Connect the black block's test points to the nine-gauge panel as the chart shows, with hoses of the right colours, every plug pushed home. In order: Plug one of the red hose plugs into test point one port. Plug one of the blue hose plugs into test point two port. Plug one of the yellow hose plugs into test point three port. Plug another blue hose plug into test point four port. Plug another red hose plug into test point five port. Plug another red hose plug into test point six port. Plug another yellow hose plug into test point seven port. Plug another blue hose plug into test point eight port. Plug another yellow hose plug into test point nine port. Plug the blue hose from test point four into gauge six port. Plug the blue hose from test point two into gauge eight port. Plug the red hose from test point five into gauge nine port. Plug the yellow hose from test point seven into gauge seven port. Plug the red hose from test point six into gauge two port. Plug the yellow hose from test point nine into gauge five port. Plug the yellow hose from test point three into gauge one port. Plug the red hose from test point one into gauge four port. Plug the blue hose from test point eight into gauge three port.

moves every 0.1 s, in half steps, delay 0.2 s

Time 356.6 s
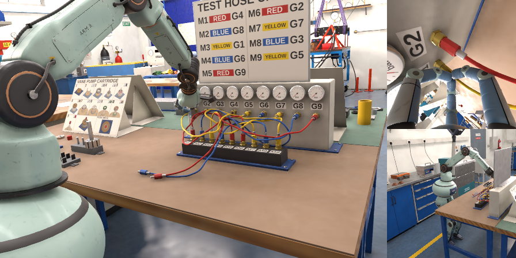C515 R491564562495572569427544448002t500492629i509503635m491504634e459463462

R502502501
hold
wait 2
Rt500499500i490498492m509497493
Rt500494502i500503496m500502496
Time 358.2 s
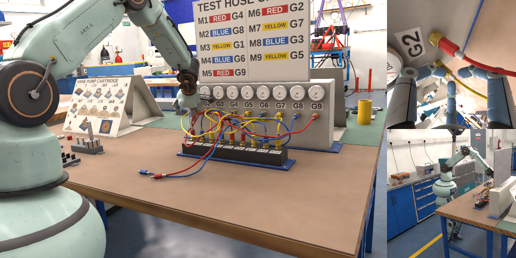C515 R491564562495572569427545448024t500481633i518512632m484509632e459463462

R501442454502488496500i499498500
R499438445502476492500i498498500
R495442440502468490500
R492450441501464489500
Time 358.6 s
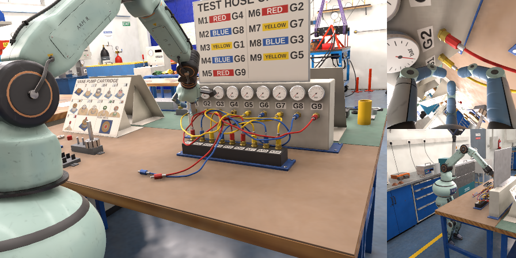C515 R491554555492571570431547445023t500481633i518510633m483509632e457453455

R488458446501462489500
R486462449502464490500
R485466451502464490500
R487470452501462487500
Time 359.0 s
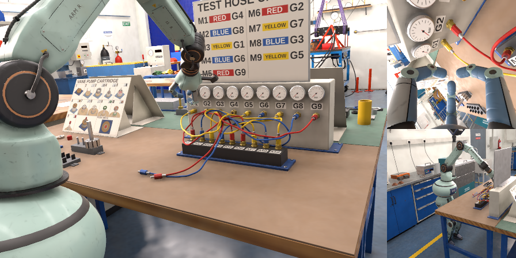C515 R489544543481571567452553430021t500481632i516509633m483509632e457446446

R489480453501462487500
R489486453502462490500
R491492452502464490500
R494498451502464490500
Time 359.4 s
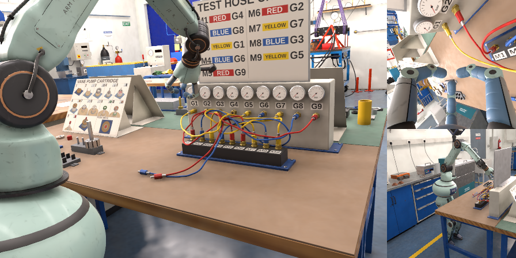C515 R486538532470573562477557421021t500481632i516509633m483509632e456442441

R495504449501464489500
R495510449501464489500
R495514454502464490500
R496518456502464490500
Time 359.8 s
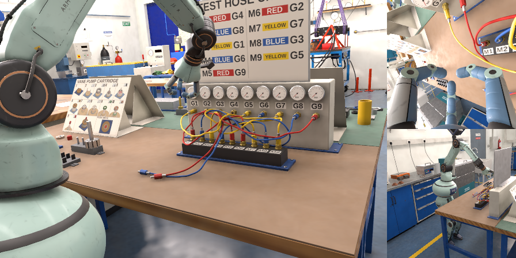C515 R484538521460574554503560420021t500481632i516509633m483509632e457441438

R496520456501464487500
R496524456501464487500
R497524459502464490500
R499526460502464490500
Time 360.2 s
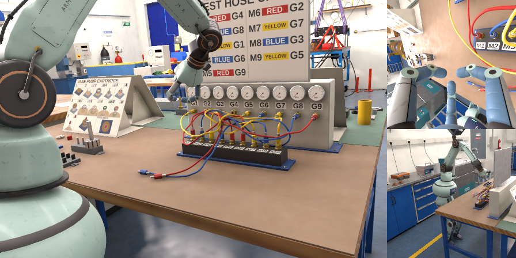C515 R483542511454577544530560426021t500481632i516509633m483509632e459442438

R501528461501464487500
R501530459501464487500
R500532458501464489500
R500532458501464489500
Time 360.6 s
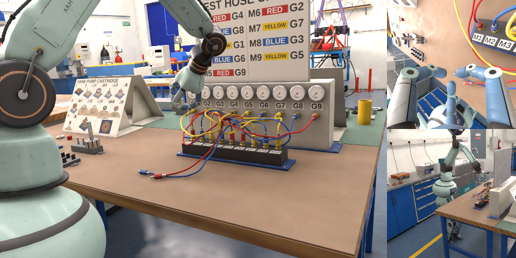C515 R483548502450581532554558438021t500481632i516509633m483509632e461443438

R500532458503466488500
R498534457503466488500
R497538454501464487500
R497540454501464487500
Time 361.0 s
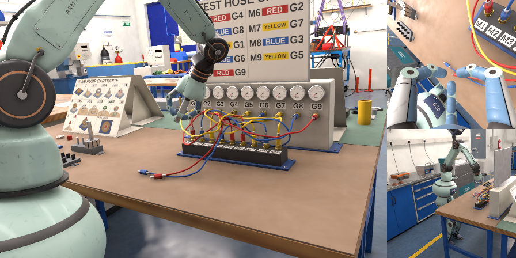C515 R482555492450584521572553456021t500481632i516509633m483509632e463444439

R494544455501464487500
R490548456501464489500
R483556461501466489500
R478564468503468488500
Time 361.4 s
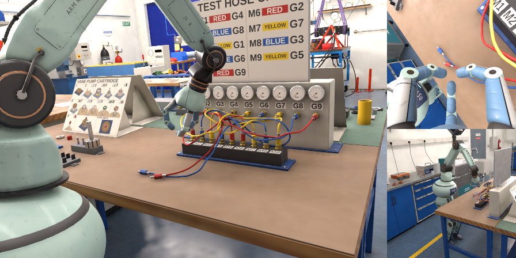C515 R481565481454588509586547479021t500481632i516509633m483509632e464446439

R474562479502478492500
R474550490500488496500
R484530497
R494510499
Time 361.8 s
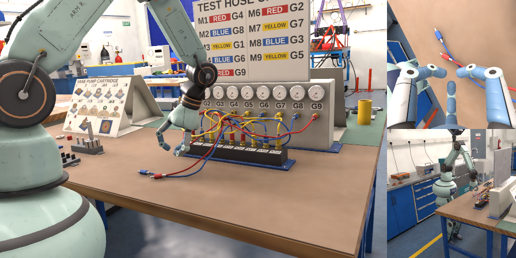C515 R476578475459591501591541497021t500481632i516509633m483509632e465449443

hold
hold
R486514502500496500500
R472530503500490500500
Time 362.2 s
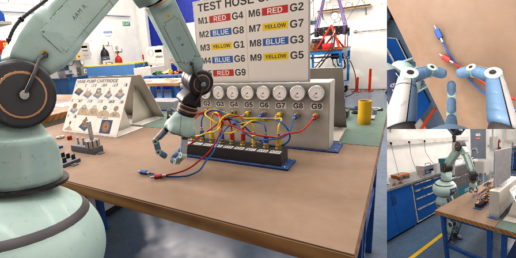C515 R475580475459591501591541498021t500481632i516509633m483509632e465450444

R466540502500486500500
R469540501500486500500
R479534502500492500500
R489530499
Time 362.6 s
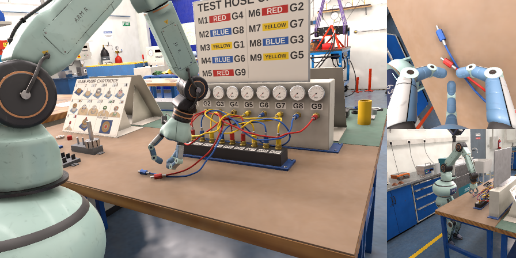C515 R469587475459591498591541505021t500481632i516509633m483509632e465454449

R496526498
R498524499
R500514500
R502510501
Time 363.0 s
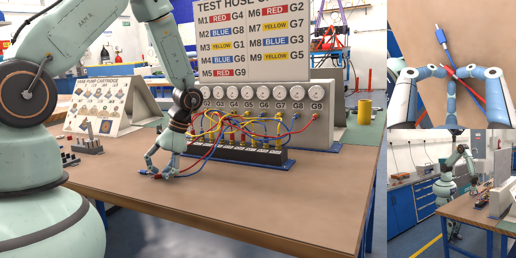C515 R467593475459591497591541507021t500481632i516509633m483509632e466457451

Rt500501503
hold
Rt500499503i499500500
Rt500503502i495498500m504498501
hold
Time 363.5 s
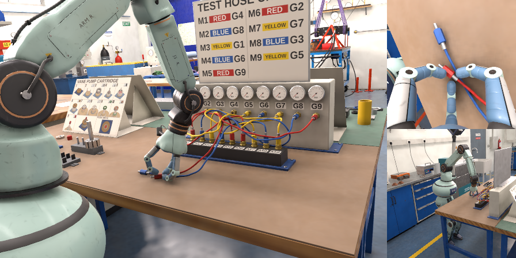C515 R467594475459591497591541508022t500481631i516509633m483509632e467458451

Ri495498500
Ri499499499m505497499
Rm505497499
Rt500499501m505497500
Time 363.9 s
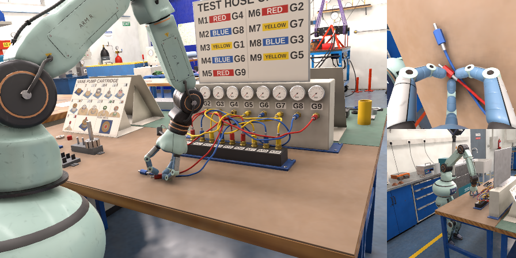C515 R467593475459591497591541508017t500480632i514508634m488507633e467458451

Rm504498500
Rt500500501i497498498m502499498
Rt500504500i493497496m505498496
Rt500507498i490495494m508496493
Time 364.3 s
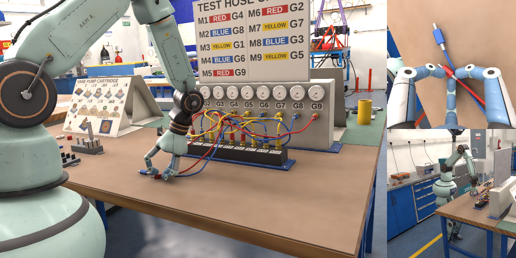C515 R468594475459591497591541508016t500479631i514508633m490505633e467458451

Ri490494493m509495493
hold
hold
hold
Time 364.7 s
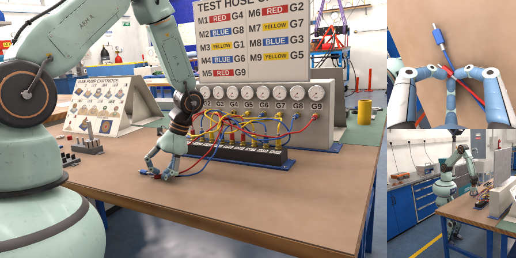C515 R468594475459591497591541508011t500483628i512506632m490504632e467458451

R498498499
R498486499
R500474500
R502464501t500502501i492497496m509497494
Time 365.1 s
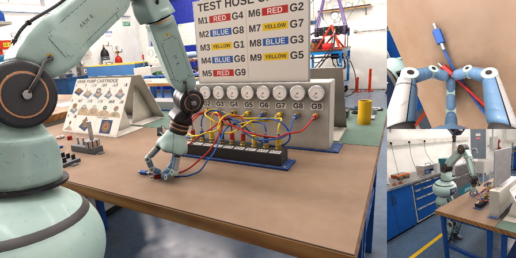C515 R467593475459591497591541508008t500485629i511504631m491503632e466457451

R502458501500498500500
R501456503
R499468502t500502499i492498495
hold
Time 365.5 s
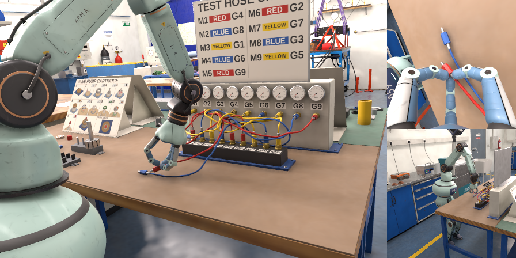C515 R468584475460591497591541508007t500486630i511504631m491503632e463451447

hold
R502496501499502502500
R502470501499506502500t500501500
R504444500501512503500
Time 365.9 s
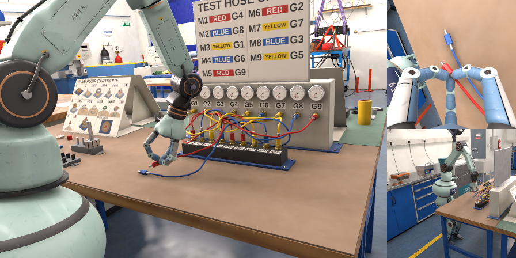C515 R468582476459591497591541508007t500487629i511504631m491503632e462450447

R506428501502522505500
R507422503501530507500
R509424509500532509500
R514430513502534510500t500503500i490497495m511496494
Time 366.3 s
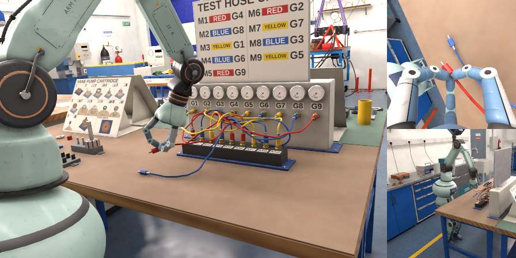C515 R469567476456590504590544494007t500487629i511504631m491503632e457441439

R517438517502534510500
R520444518502536510500m511496493
R522448519502534510500t500503499i489496493m512496492
R522450519503534508500t500502500
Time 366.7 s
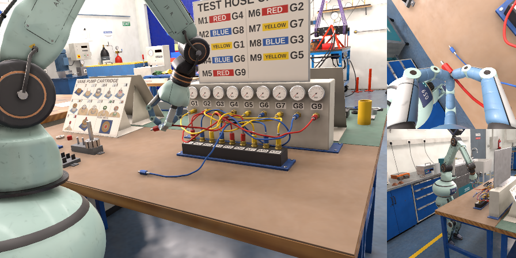C515 R472553480453587517582550472004t500489629i511503632m492501633e454436432

R523456522503534508500
R528460524502536510500t500502500
R529466527502534510500i488497493m513497492
R529468527503534508500
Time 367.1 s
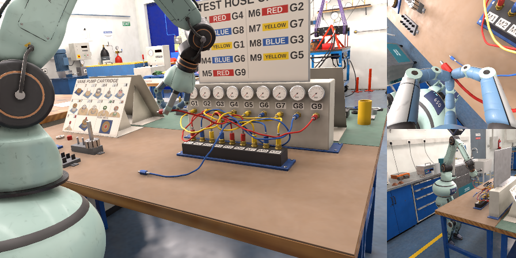C515 R478543485454583531569556453004t500490629i511503632m492501633e453434428

R533468529503534508500
R533470529503534508500t500502499m513496491
R534476531503536508500
R535480534503536508500
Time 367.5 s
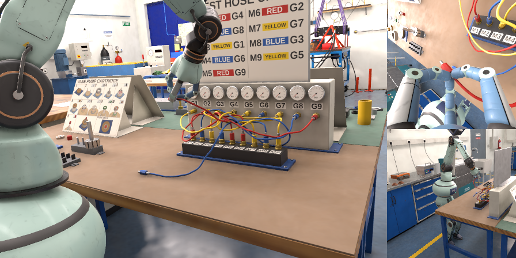C515 R485536492458580544551560438003t500490630i511503633m492501634e453433426

R537484535502536510500
R539488536503534508500
R539494534503534508500
R539502531503534508500
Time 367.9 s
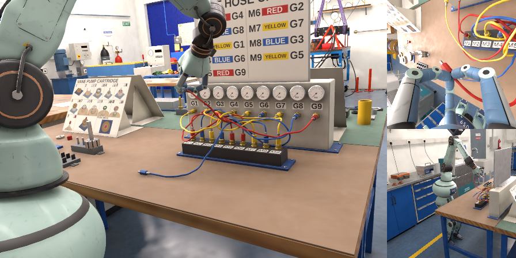C515 R493532499466577555529564429003t500490630i511502633m492501634e454434427

R540510532501536507500
R538516533501536507500
R536522532503534508500
R537526530503534508500
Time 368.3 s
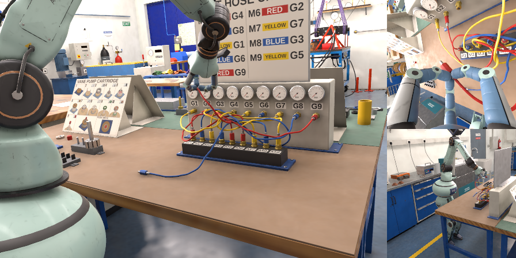C515 R502534507477574563505566425003t500490630i511502633m492501634e457436429

R536532528503536508500
R536536528501536507500
R537538526501536507500
R538540528504536506500
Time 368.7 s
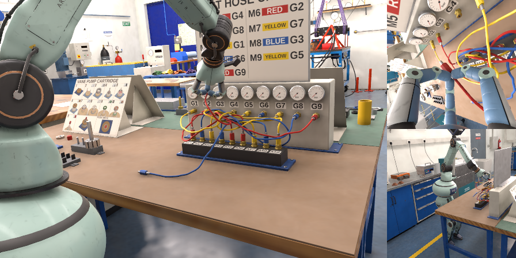C515 R510541513489572568481566427003t500490630i511502633m492501634e461440433

R539542531504534506500
R539544534501534507500
R536544536501532507500
R529544538502528505500
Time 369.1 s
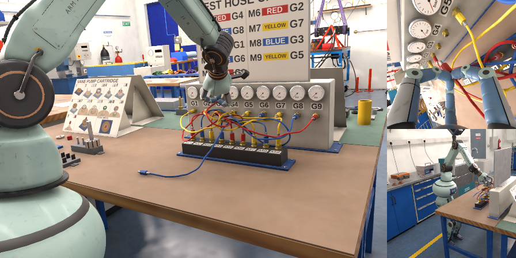C515 R519550520503571570459565436003t500490630i510502633m492501634e466446438

R520542533503524503500
R513540530501520503500i488497493
R508540530501514503500
R504538530
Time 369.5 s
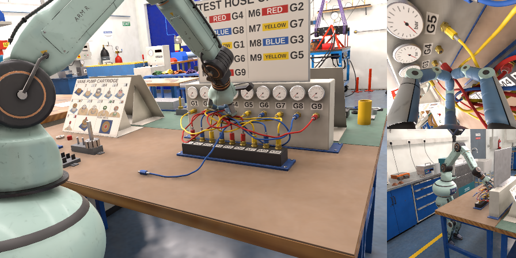C515 R524559527513571570446564446003t500490630i510502633m492501634e468453445

R500524520t500503499
R498512508
Rm514496491
hold
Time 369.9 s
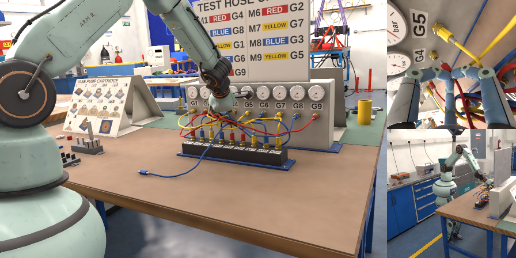C515 R525564531515571569444563447003t500490630i510502633m492501634e470457448

R500502504i487497492
R502502510506500496500
R504502515510500493500
R505502518511502494500
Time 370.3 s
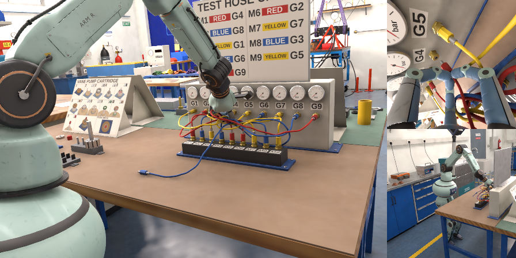C515 R525564532516570570444565448003t500490630i510502633m492501634e470457448

R506502516509502495500
R503504512506500496500
R500502509
R500502509503500499500
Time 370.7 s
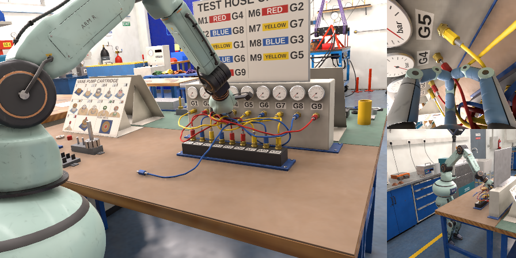C515 R526564535519565573446569452003t500490630i510502633m492501634e470459449

R500504509503500499500
R504504511
R506502511
Rt500503498i487496492
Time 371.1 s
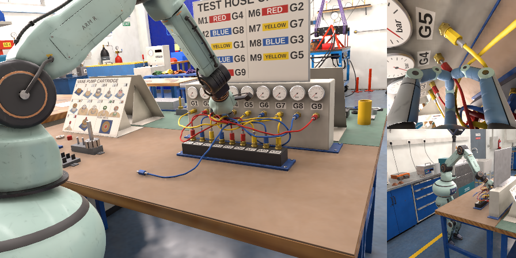C515 R526564536519565574446570453003t500490630i510502633m492501634e471460450

hold
R502502505
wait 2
R504502511
R509502515
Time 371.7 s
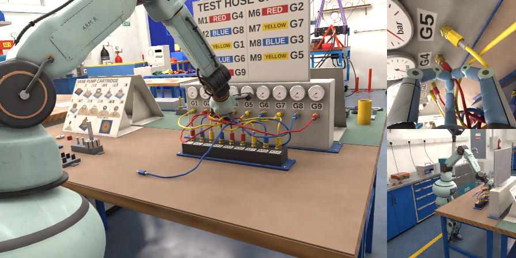C515 R527564536520565574446570453003t500490630i510502633m492501634e471460450

R511502518
R511502523
R511502525
R510502522
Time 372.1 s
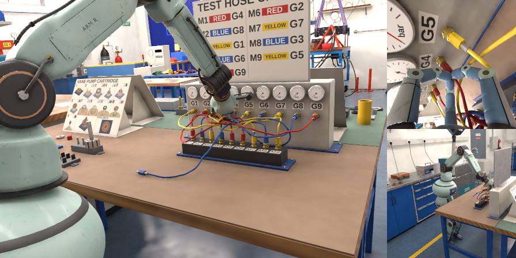C515 R528564538520565574446570453003t500491630i510503633m492501634e471462451

hold
hold
R502504514
R497504507
